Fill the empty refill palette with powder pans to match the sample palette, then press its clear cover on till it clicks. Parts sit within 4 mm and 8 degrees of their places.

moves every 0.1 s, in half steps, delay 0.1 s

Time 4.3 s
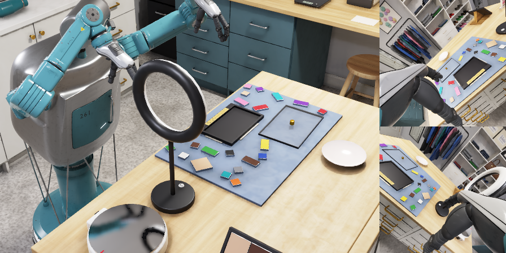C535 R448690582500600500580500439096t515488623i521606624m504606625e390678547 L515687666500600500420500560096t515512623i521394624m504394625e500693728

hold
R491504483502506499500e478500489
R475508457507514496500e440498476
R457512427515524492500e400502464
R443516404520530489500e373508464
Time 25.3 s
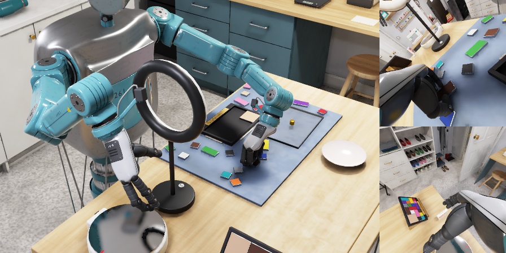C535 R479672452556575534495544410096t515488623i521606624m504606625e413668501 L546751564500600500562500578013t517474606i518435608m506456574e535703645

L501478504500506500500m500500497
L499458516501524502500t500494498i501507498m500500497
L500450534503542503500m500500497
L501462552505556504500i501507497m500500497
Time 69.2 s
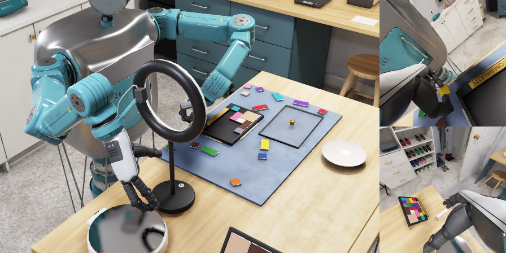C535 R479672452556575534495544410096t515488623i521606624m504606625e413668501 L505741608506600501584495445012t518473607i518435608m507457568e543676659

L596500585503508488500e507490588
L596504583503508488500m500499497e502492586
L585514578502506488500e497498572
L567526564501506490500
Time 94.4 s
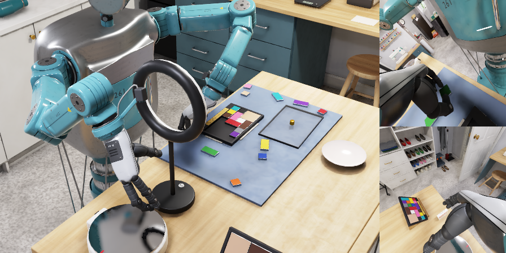C535 R479672452556575534495544410096t515488623i521606624m504606625e413668501 L505741594496600503577501564012t518473607i517435608m506457566e544672673

L595504551505480504500m500499498e494508569
L598506548505480504500e492512560
L588512541505482504500e493514544
L570520531505484504500m500499498e495512524
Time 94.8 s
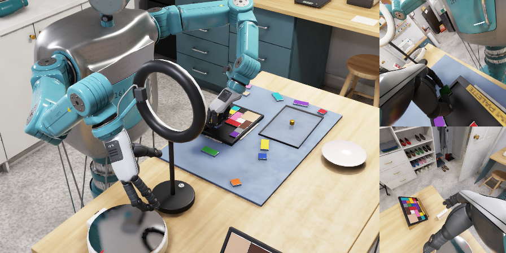C535 R479672452556575534495544410096t515488623i521606624m504606625e413669501 L525742605492600506567501575012t518473607i517435608m506456564e542674686

L546520520504488501500
L519514508
L502508501
hold
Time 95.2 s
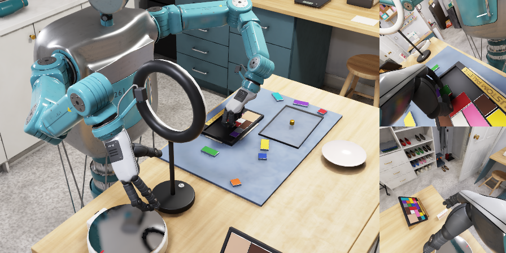C535 R479672452556575534495544410096t515488623i521606624m504606625e413668501 L532745609490599507561501579013t518473607i517435608m506455562e542675688

L500500500
hold
hold
L501508498503498503500
L502516499505498506500
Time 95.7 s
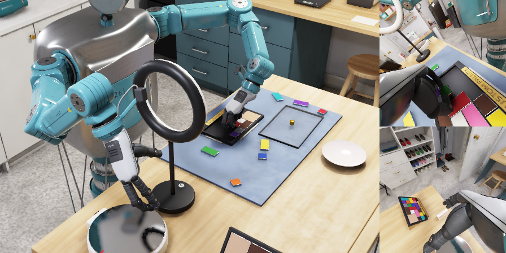C535 R479672452556575534495544410096t515488623i521606624m504606625e413668501 L532746608491599507562500579013t518473607i517435608m506455562e542675688

L506516500
L510510501t500496498i501505498
L508506500t500498499i500502499
Lt500501500i500499500
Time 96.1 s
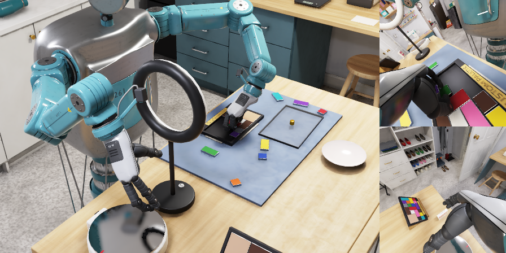C535 R479672452556575534495544410096t515488623i521606624m504606625e413668501 L534748608488599509561500579013t518473607i517435608m506455562e542677686

Lt500502500
Lt500503500i500498500
Li500496500m500501503
Lt500500499m500502507
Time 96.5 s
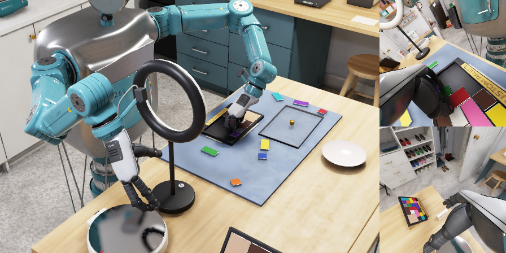C535 R479672452556575534495544410096t515488623i521606624m504606625e413668501 L534749608488599509561500579016t518475607i517434608m506455562e542677686

L500502500m500502508
L500496500m500501507
L499484502m500500505
L498472485498492499500t499503500i499498499m500499504
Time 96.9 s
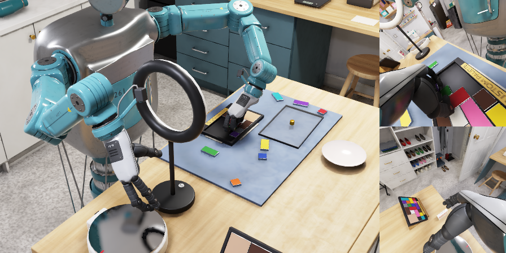C535 R479672452556575534495544410096t515488623i521606624m504606625e413668501 L534748608488599509561500579016t518475606i517431608m506457571e542677686

L499466456499478498500
L499468420497464495500e506468458
L498478393497456495500i500499500
L497488378496454493500
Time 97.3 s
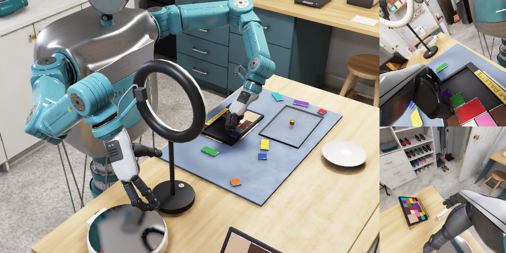C535 R479672452556575534495544410096t515488623i521606624m504606625e413668501 L534742600489599506549500587020t517478606i517429607m506456574e543673683

L496496372496452493500e497458397
L496500372496452493500e485444383
L496502374498452491500e473452373
L496502372498452491500e466478375
